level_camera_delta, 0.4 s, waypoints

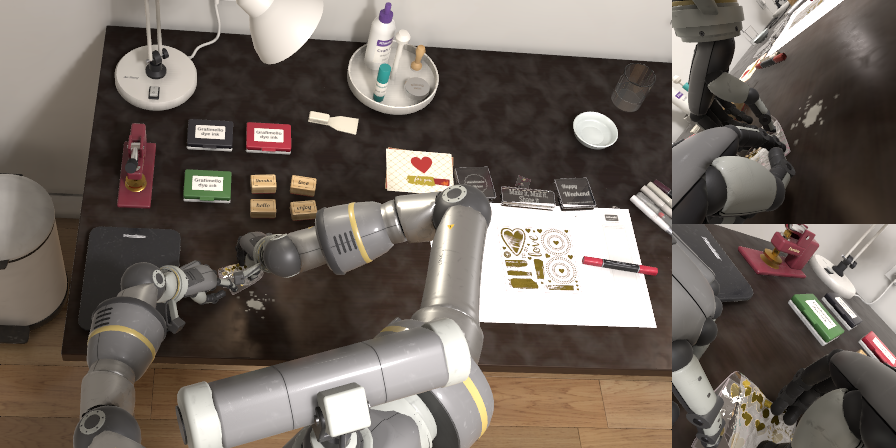R 30 1586 969, -5 100 -3, -40 1 92, 21, tips 13 22 104, 18 55 105, 3 56 105, -10 51 102, -23 53 92. L -41 1601 903, 12 99 9, -77 15 -62, 0, tips 27 -66 79, 25 -93 102, 4 -34 54, -8 -32 50, -18 -32 46. Camera 2360, 10 82 56, 99 -12 0

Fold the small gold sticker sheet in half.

R497482502502481499509t500496500i500504501m500504500r500510500l500510500 L500503500499499501500t500500500i499502501m500500500r500500500l500501501
